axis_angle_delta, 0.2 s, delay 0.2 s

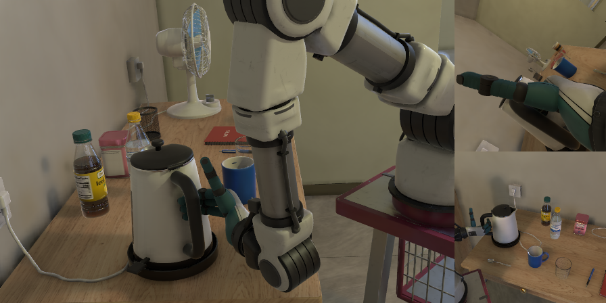R 637 -385 155, 55 -84 4, -84 -55 1, 26, tips 118 2 56, 20 43 117, 5 43 114, -10 42 111. Camera 1086 288 559, -60 -72 -36, -75 66 -7

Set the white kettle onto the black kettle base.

position: -2.6 1.1 -0.2; rotation: 0.37 0.10 -0.92 6.4; gripper: 2.6; thumb: 0.0 0.0 0.0; index: 0.0 0.0 0.0; middle: 0.0 0.0 0.0; ring: 0.0 0.0 -0.1
